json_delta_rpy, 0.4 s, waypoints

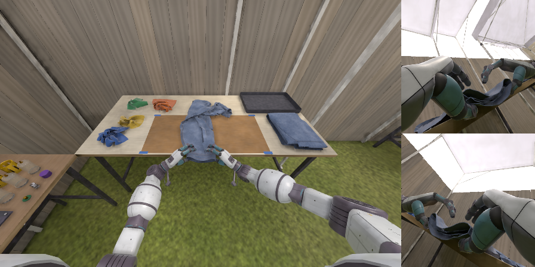R 643 -63 834, 54 77 -34, 19 28 94, 53, tips 21 20 153, 30 92 154, 6 94 154. L 645 57 834, 54 -77 -34, -19 28 -94, 53, tips 21 -21 153, 30 -94 155, 6 -94 154. Base. Head 0 45. Camera 116 0 1546, 71 0 -71, 0 -100 0

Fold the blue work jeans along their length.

{"right": {"position": {"x": -3.8, "y": -2.5, "z": -4.3}, "rotation": {"roll": 0.1, "pitch": 0.0, "yaw": 0.1}, "grip": 0.37, "thumb": {"thumb_x": -0.1, "thumb_y": 6.1, "thumb_z": -0.5}, "index": {"index_x": 0.0, "index_y": -2.4, "index_z": 0.0}, "middle": {"middle_x": 0.0, "middle_y": -3.4, "middle_z": 0.0}}, "left": {"position": {"x": -1.9, "y": 2.3, "z": -4.6}, "grip": 0.40, "thumb": {"thumb_x": -0.1, "thumb_y": -3.1, "thumb_z": 0.1}, "index": {"index_x": 0.0, "index_y": 3.9, "index_z": 0.0}, "middle": {"middle_x": 0.0, "middle_y": 3.8, "middle_z": 0.4}}, "head": {"pan": 0.0, "tilt": -0.1}}
